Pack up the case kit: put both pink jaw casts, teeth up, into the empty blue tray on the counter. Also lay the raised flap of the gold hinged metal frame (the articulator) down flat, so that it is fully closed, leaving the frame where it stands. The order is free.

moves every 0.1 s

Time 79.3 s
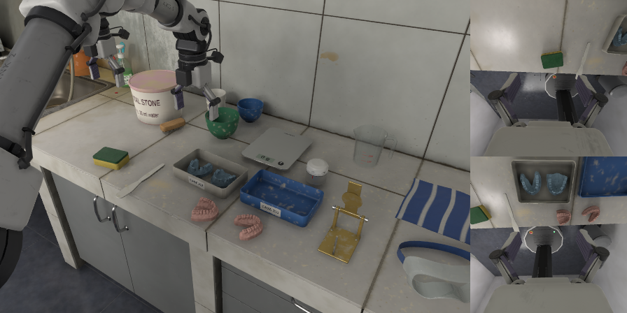C534 R475604455500600500584500445096e444518388 L405604506500600500584500445096e365517445

R500499498500500500460 L500499498
R507499496500500500460
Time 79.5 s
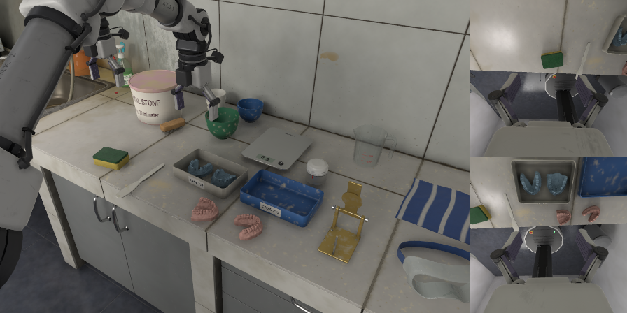C534 R475604455500600500584500445088e444518388 L405604506500600500584500445096e365517445

R518500491501500499460
R533502485502500498460
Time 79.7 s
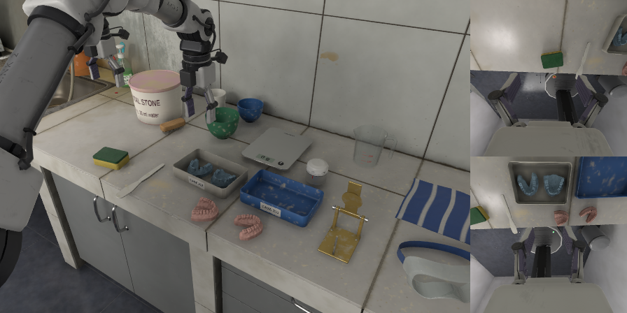C534 R479604453500600500584500445049e446518388 L405604506500600500584500445096e365517445

R545504479502500497460
R552505476502500497460
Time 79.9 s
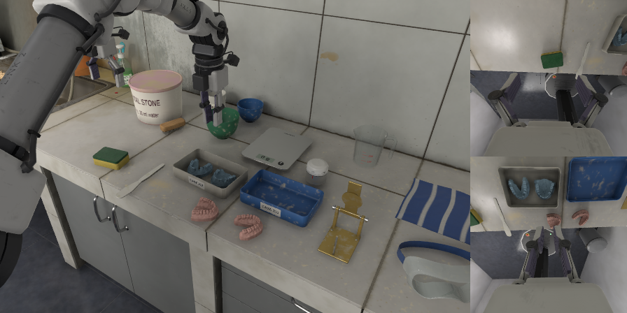C534 R488605450502600502584499445005e451517385 L405604506500600500584500445096e365517445

R554506474502500496500
R554506474502500496500
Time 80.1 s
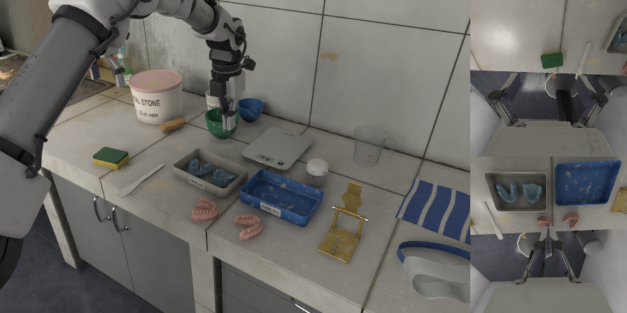C534 R498606445504600503584499445000e458516382 L406604506500600500584500445096e365517445

R554507474502500496500 L499499499
R554506475502501496500
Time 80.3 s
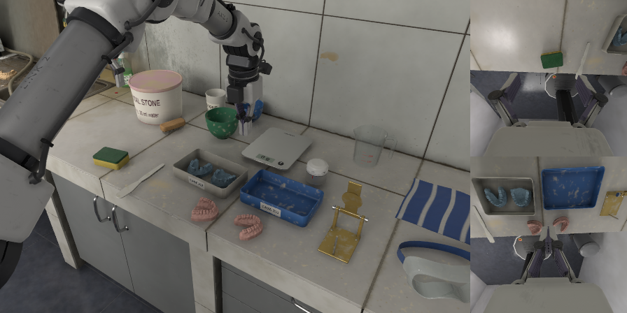C534 R508607440506600505584498445000e465517379 L405604506500600500584500445096e365517445

R555505475502501496500
R556503475502500496500
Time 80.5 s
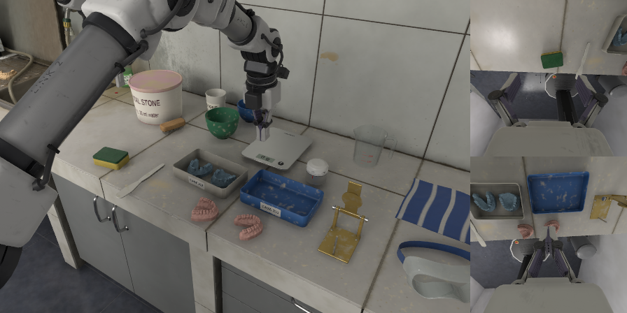C534 R516608437507600506583497444000e472518375 L405604506500600500584500445096e365517445

R556502475502500496500
R557502475502500495500
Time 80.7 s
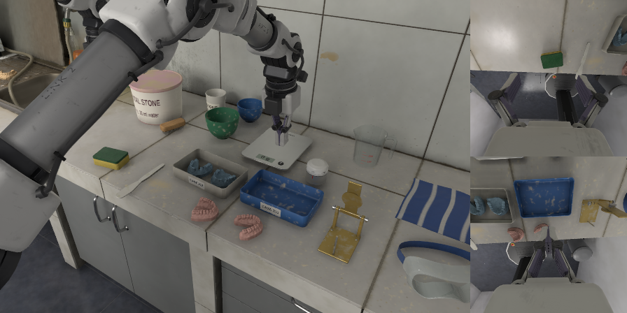C534 R529609432509599508583496445000e479520371 L406604506500600500584500445096e365517445

R556503474502501495500
R555504474502500495500
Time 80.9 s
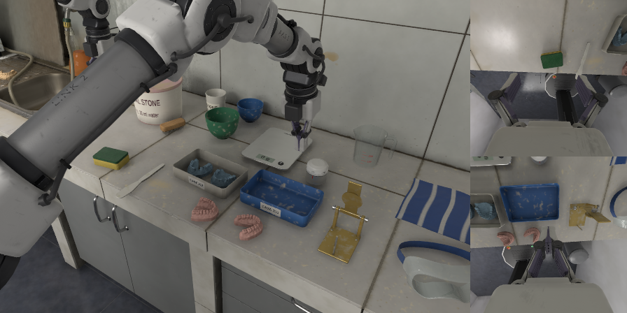C534 R540610427512599509583495444000e485522368 L406604506500600500584500445096e365517445

R554506475502500496500
R553506476502500496500
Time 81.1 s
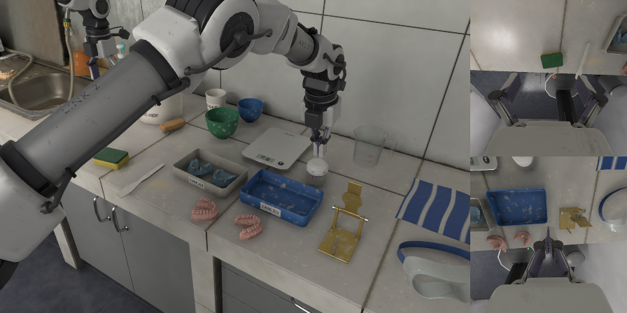C534 R550611422514599510583494445000e491526364 L406604506500600500584500445096e365517445

R553505475502501496500
R547503476502501496500
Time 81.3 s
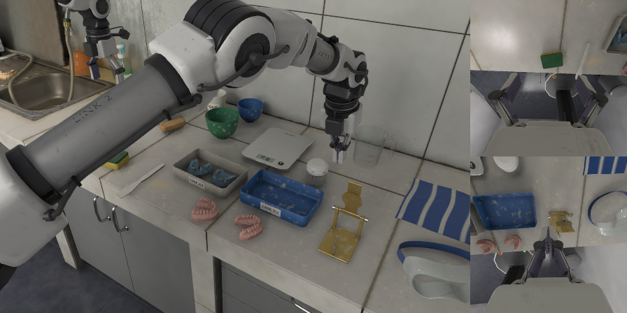C534 R558612419515598511583494444000e496531361 L406604506500600500584500445096e365517445

R538502480501500496500
R524501487501500497500
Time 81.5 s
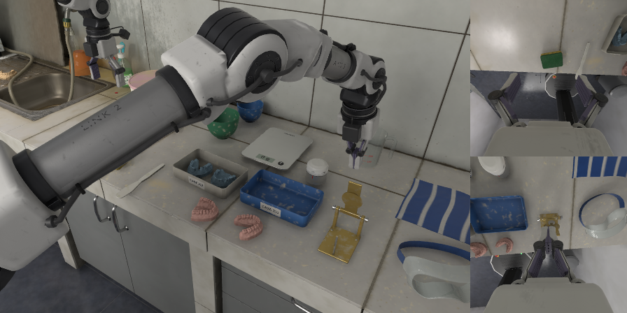C534 R567613414517598512583493444000e499535359 L406604506500600500584500445096e365517445

R511500494
hold
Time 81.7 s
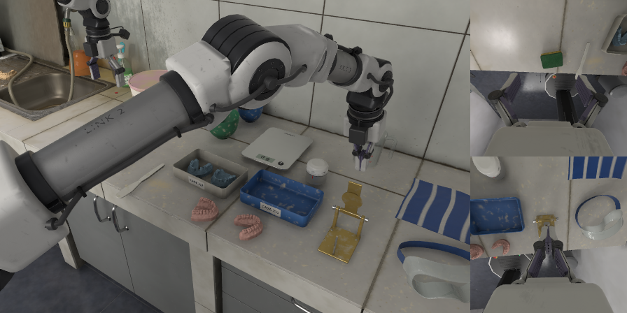C534 R569613414518598513582493444000e500536358 L406604506500600500584500445096e365517445

hold
hold
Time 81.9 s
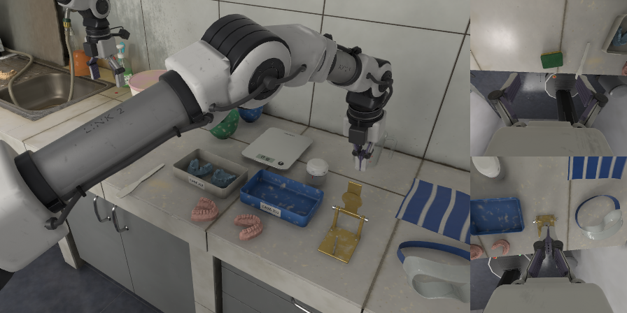C534 R569613414518598513582492444000e500536358 L406604506500600500584500445096e365517445

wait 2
R498497499
R497497499
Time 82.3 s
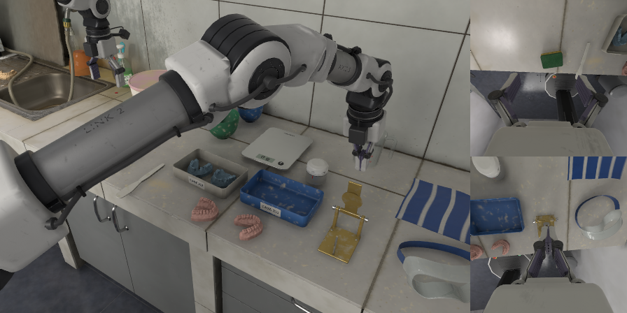C534 R569613414518598513582492444000e500536358 L406604506500600500584500445096e365517445

hold
R497498499
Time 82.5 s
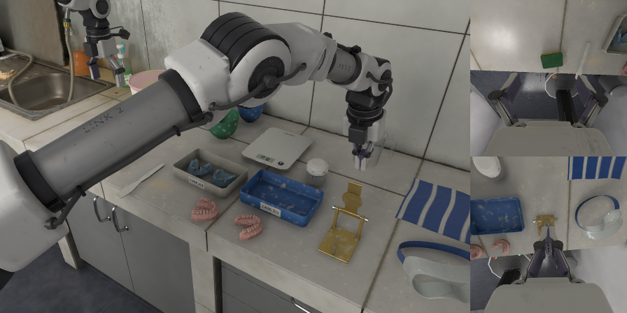C534 R569613414518597513582492444000e500536358 L406604506500600500584500445096e365517445

hold
hold
R498511500
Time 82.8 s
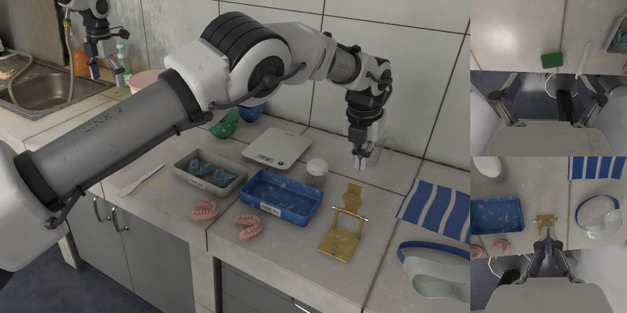C534 R569613414518597513582492444000e500536358 L406604506500600500584500445096e365517445

R498522499
R494529493499500501500
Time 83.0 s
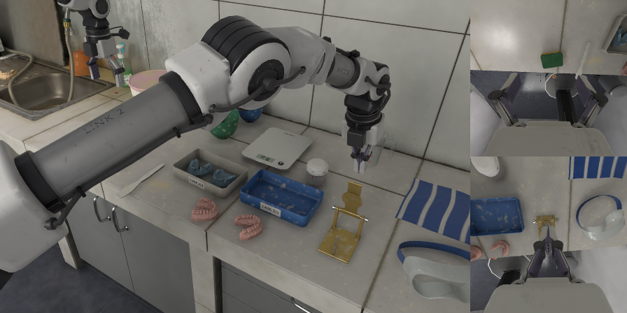C534 R569615414518598513582492444000e501538359 L406604506500600500584500445096e365517445

R489526485498499503500
R483522476496499506500
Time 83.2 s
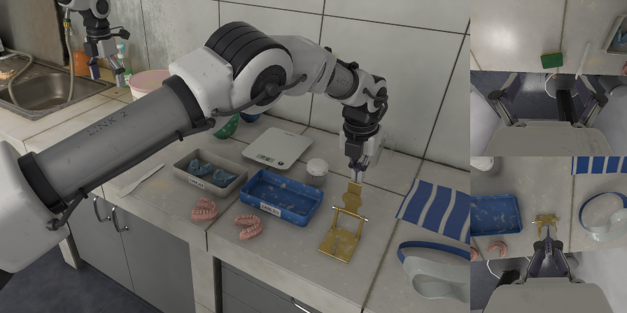C534 R568621413517598512582492444000e501539358 L406604506500600500584500445096e365517445

R481517471494500508500
R482517471493500509500
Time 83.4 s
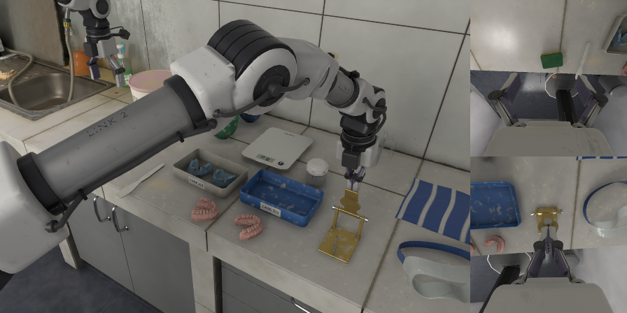C534 R564626407512599508583495445000e502538356 L406604506500600500584500445096e365517445

R484520474494500509500
R487522480495500507500
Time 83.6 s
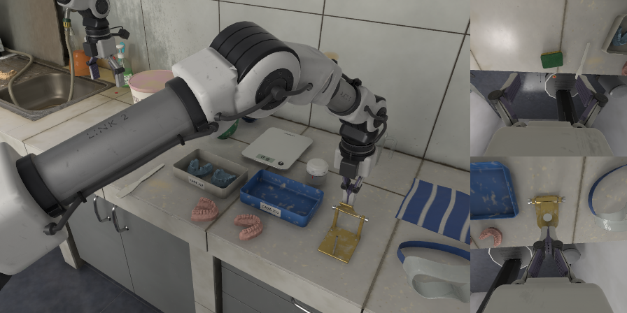C534 R561630402506600504583497445000e503538355 L406604506500600500584500445096e365517445

R490522485496500505500
R492521488497500503500
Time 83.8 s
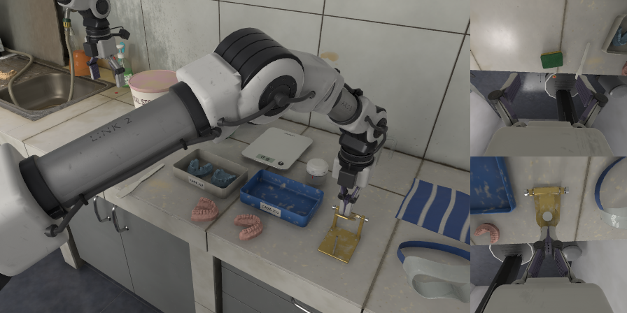C534 R560633399503600502583499445000e504540354 L406604506500600500584500445096e365518445

R493519491
R495516493499500501500
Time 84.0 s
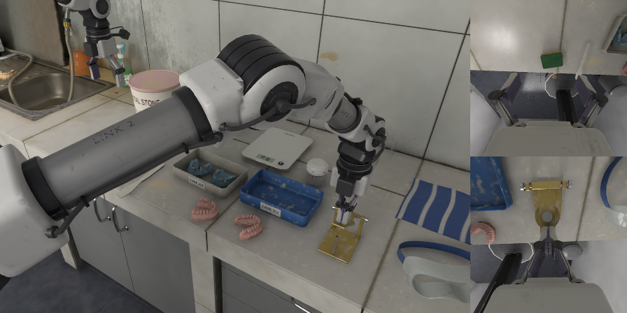C534 R559638397501600501583500445000e505542354 L406604506500600500584500445096e365517445

R496513496
R498509498
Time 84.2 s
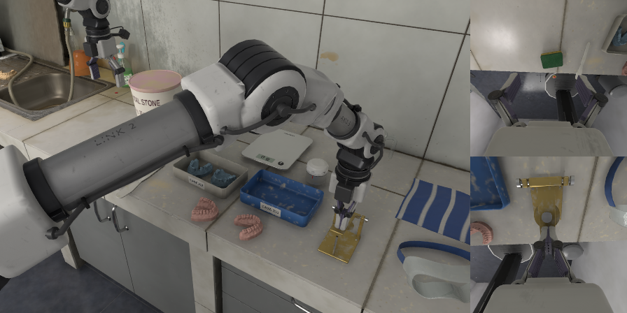C534 R558641396500600500583500445000e505544355 L406604506500600500584500445096e365517445

R498506499
R498504499
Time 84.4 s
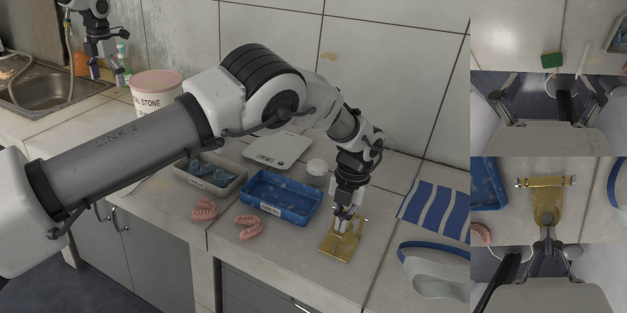C534 R558643396500600500583500445000e505545355 L406604506500600500584500445096e365517445

R497503499
R498503499
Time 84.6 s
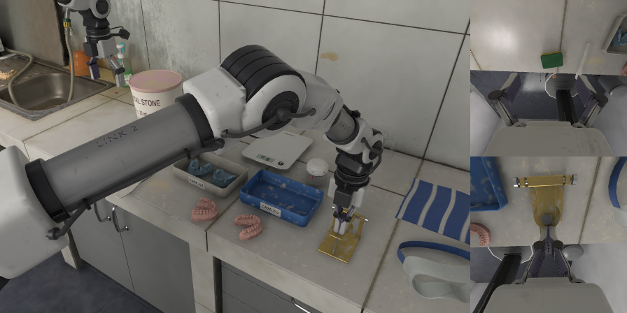C534 R558644396500600500583500445000e505545355 L406604506500600500584500445096e365517445

R499503500
R499503500
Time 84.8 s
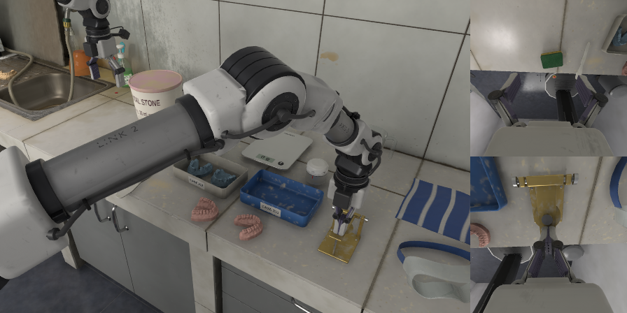C534 R558645396500600500583500445000e506546355 L406604506500600500584500445096e365517445

R499503500
R498503500500500500500
